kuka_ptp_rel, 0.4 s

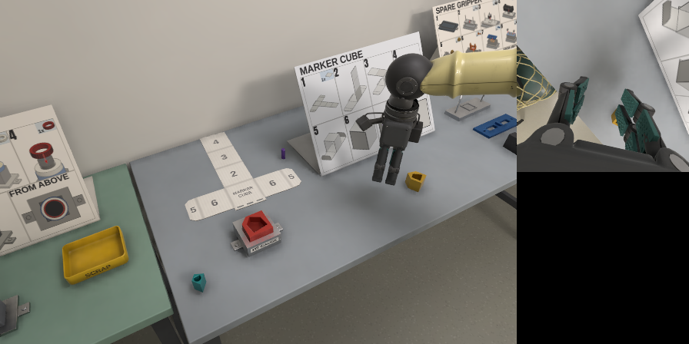R joints 112 25 69 91 110 78 -1, 789 -14 104, 0 0 -100, 88 -47 0, 58. Torso joints 555. Camera 200 309 656, 75 -3 -66, -9 -99 -6

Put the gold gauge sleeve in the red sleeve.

PTP_REL {A1 -0.38, A2 6.26, A3 -2.62, A4 -0.37, A5 -1.19, A6 -0.72, A7 4.80}
